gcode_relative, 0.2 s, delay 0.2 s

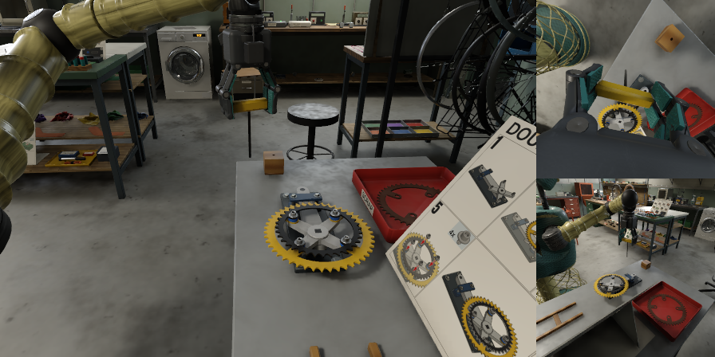R 484 -519 1097, 0 0 -100, 55 -84 0, 79. Base. Camera -183 -694 1312, 86 17 -48, 20 -98 0

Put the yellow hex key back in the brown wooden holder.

G91 G1 X-0.6 Y-0.7 Z-0.1 A0.0 B0.0 C0.0 S68.8
M100 (base) 0.1 0.0 2.0
